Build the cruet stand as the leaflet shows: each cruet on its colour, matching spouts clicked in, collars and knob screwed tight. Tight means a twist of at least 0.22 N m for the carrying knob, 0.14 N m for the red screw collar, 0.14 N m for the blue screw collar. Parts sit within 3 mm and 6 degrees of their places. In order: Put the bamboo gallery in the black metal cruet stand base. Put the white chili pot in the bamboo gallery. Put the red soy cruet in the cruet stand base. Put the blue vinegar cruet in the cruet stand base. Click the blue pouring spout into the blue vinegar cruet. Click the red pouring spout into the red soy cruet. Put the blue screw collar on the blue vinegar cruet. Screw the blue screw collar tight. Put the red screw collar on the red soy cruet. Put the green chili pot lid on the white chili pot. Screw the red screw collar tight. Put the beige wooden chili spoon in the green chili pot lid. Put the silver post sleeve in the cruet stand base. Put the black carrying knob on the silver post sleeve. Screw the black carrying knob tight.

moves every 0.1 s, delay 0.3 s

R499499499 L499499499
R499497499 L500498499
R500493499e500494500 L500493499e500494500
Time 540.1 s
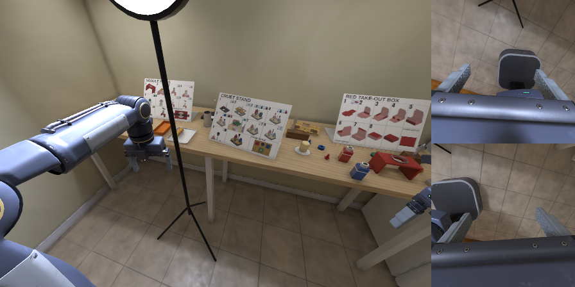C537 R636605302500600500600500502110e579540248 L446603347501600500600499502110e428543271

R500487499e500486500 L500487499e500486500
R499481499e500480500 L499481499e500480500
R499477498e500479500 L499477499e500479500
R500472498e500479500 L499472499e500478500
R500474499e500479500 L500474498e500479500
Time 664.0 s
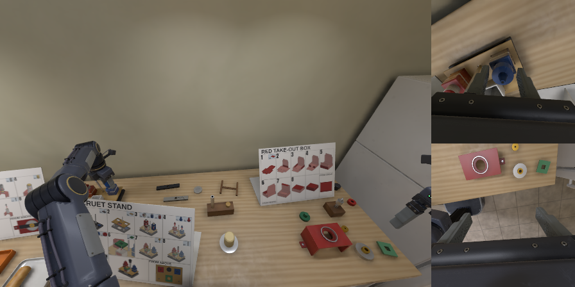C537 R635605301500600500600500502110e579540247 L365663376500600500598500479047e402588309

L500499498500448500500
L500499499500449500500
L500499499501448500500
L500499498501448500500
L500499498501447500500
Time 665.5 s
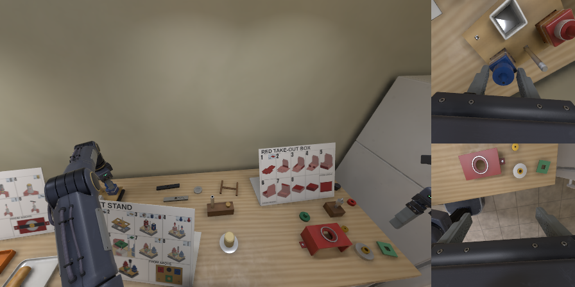C537 R635605301500600500600500502110e579540247 L365663376498600500409498541047e410587313

L500499499500499500500
L500499499500500500460
L500499499500500500460
L500499499500500500460
hold
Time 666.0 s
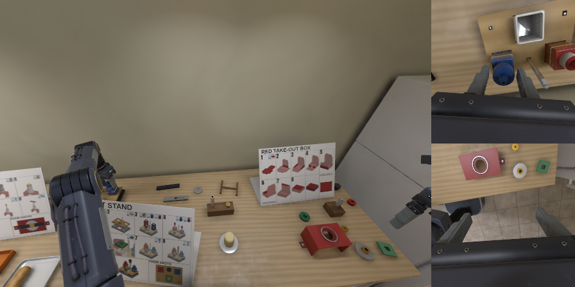C537 R635605301500600500600500502110e579540247 L365663376498600500401498514047e410586314

L500499499500500500460
L500499499500500500468
hold
hold
hold
hold
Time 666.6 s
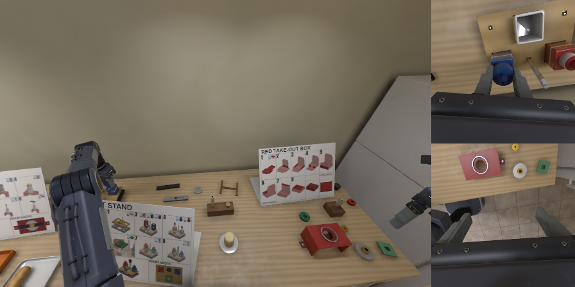C537 R635605301500600500600500502110e579540247 L365663376498600500401498514032e410587314

L500499499500522500500
L500499499500544500500
L500499499500551500500
L500499498500552500500
L500499499499551500500
L500500499499552500500
L500500499499552500500
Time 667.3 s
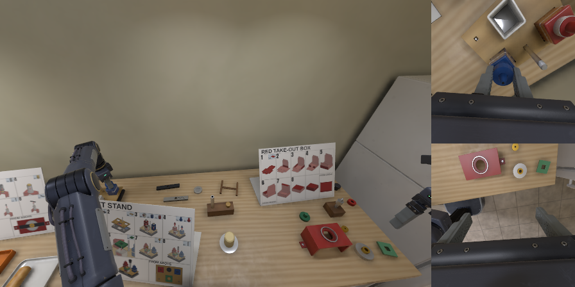C537 R635605301500600500600500502110e579540247 L365663376498600501434498575032e408586312

L500500498500552500500
L500500498499551500500
L500499498499551501500
L501499498499552501500
L500499498499552500500
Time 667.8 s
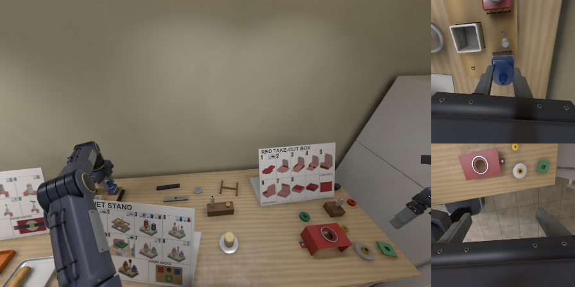C537 R635605301500600500600500502110e579540247 L365664376499600501525499597032e406587311

L500500499499551500500
L501500499499552500500
L501500499499551500500
L500500499499551500500
L500500498499551500500
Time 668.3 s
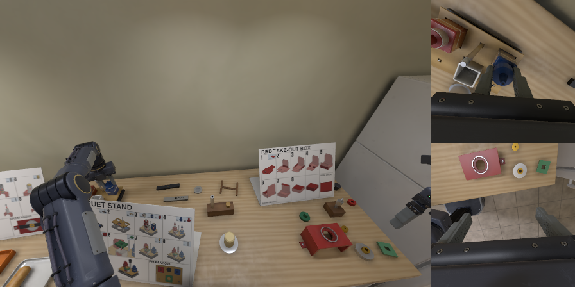C537 R635605301500600500600500502110e579540247 L365664376500600501590500543032e404587310

L501500498499552501500e494503496
L500500498500552501500
L500500498499552500500
L500500499499552500500
L500500499499552500500
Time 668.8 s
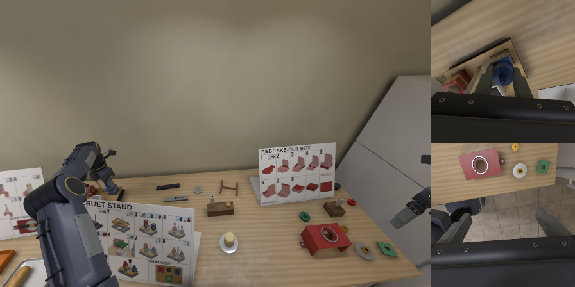C537 R635605301500600500600500502110e579540247 L366663376500600500586500450032e401588308

L500500499500552500500
L500500499500551501500
L500500499500552501500
L499500499500552500500
L499500499500552500500
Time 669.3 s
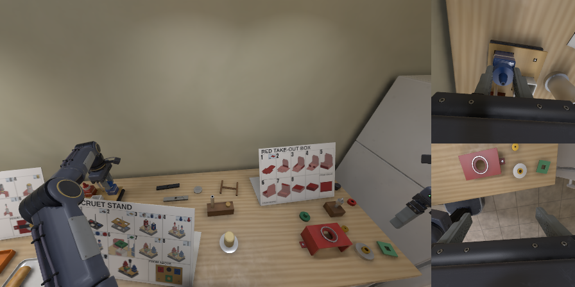C537 R635605302500600500600500502110e579540247 L366664376499600499497499400032e398590306

L500499499500547500515
L500499499500529501500
L500499499500511501500
hold
L500499499500496500500
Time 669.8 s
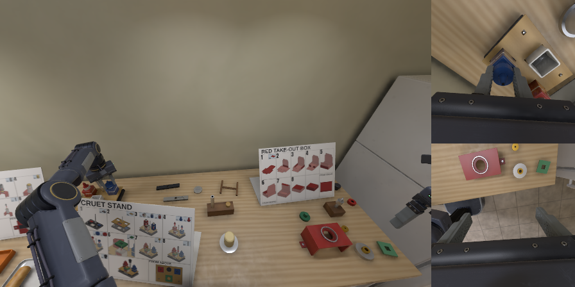C537 R635605302500600500600500502110e579540247 L366664376499600499424498435036e397591305

L500499499501478500500
L501499499501459500500
L501499499501449500500
L501499500501448500500
L500499500500449500500
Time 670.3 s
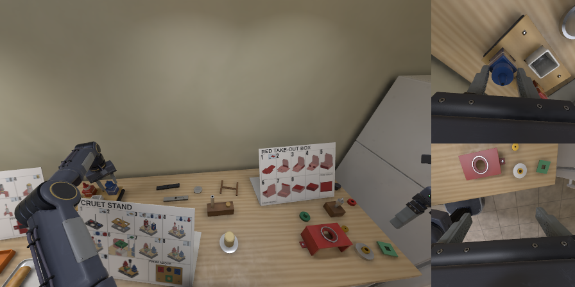C537 R636605301500600500600500502110e579540247 L365664376499600499439499421047e397591305

L500499499500448500500
L500499499501447500500
L500499499501447500500
L500499499501448500500
L500499499500449500500
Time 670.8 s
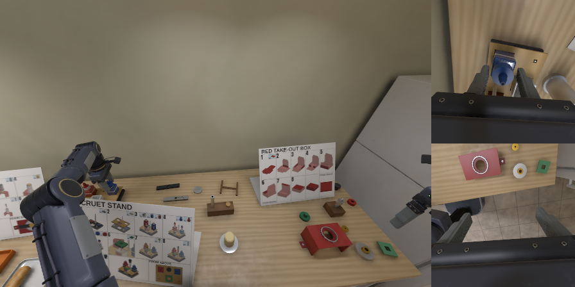C537 R635605301500600500600500502110e579540247 L365664376499600499531499405047e399589307

L501499499500448500500
L501499499501448500500
L500499499501448500500
L499499499501448500500e501501502
L500499499500449500500
